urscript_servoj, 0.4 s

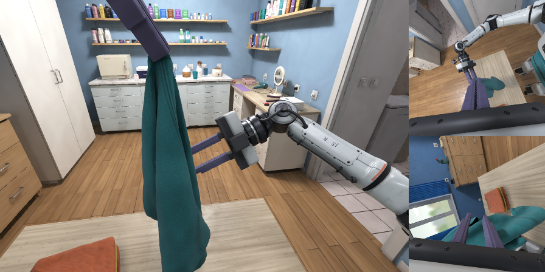R joints 71 35 -55 80 -58 70 56, 531 -14 1131, -5 90 -42, -36 -41 -84, 33. L joints 128 21 -71 70 121 -98 147, 436 11 1392, 18 -50 -85, -96 10 -26, 2. Torso joints 400. Base. Head -8 27. Camera 161 -13 1399, 88 -12 -45, -14 -99 0
servoj([1.2352, 0.6056, -0.9677, 1.3975, -1.0073, 1.2224, 0.9829]) # right
rq_move(190) # right
servoj([2.2292, 0.3720, -1.2307, 1.2171, 2.1171, -1.7083, 2.5634]) # left
rq_move(251) # left
set_torso([0.400])
set_base([0.000, 0.000, 0.0000])
set_head([-0.1385, 0.4708])

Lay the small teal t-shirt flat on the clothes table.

servoj([1.2414, 0.5802, -0.9931, 1.3951, -1.0121, 1.1991, 1.0699]) # right
rq_move(247) # left
set_base([0.000, 0.000, -0.0001])
